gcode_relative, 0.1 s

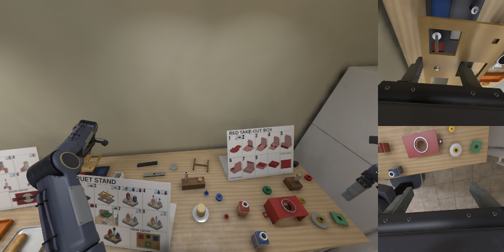R 253 -534 339, 0 0 -100, 0 -100 0, 110. L 573 584 138, -11 41 -91, -99 -9 7, 66. Base. Camera 60 0 743, 80 -1 -60, -1 -100 0

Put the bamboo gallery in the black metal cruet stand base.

T2 G91 G1 X-0.9 Y-0.1 Z-2.5 A0.0 B0.0 C0.0 S56.4
